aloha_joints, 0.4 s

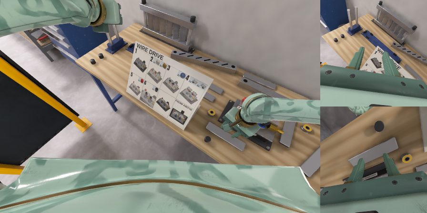R joints 77 65 -116 123 79 -73 137, 307 -297 106, 1 -1 -100, 76 65 0, 47. L joints 94 46 -85 118 68 -94 -76, 564 180 430, 82 0 -57, 0 -100 0, 46. Torso joints 439. Base. Camera 102 2 659, 50 2 -87, 3 -100 0
[1.639, 0.796, -1.488, 2.057, 1.187, -1.638, -1.324, 0.41, 1.346, 1.133, -2.018, 2.141, 1.385, -1.268, 2.392, 0.43, 0.439, 0.000, 0.000, 0.000]

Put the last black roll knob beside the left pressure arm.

[1.638, 0.795, -1.489, 2.058, 1.186, -1.638, -1.323, 0.42, 1.246, 0.899, -2.058, 2.098, 1.242, -1.264, 2.411, 0.43, 0.439, 0.000, 0.000, 0.000]
